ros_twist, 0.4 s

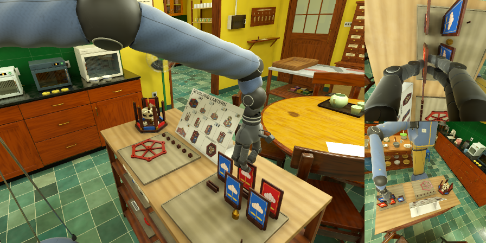R 864 -712 165, -1 -2 -100, -100 1 1, 0, tips 0 -11 176, 15 11 178, -15 11 177. Base. Camera 307 -1088 679, 52 72 -45, 80 -60 -5

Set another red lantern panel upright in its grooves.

twist: {linear: {x: 0.002, y: 0.000, z: 0.045}, angular: {x: 0.00, y: 0.00, z: 0.00}}
gripper: {position: 0.001}
thumb: {thumb_x: 0.000, thumb_y: 0.000, thumb_z: 0.000}
index: {index_x: 0.000, index_y: 0.000, index_z: 0.000}
middle: {middle_x: 0.000, middle_y: 0.000, middle_z: 0.000}
cmd_vel: {linear: {x: 0.000, y: 0.000}, angular: {z: 0.000}}
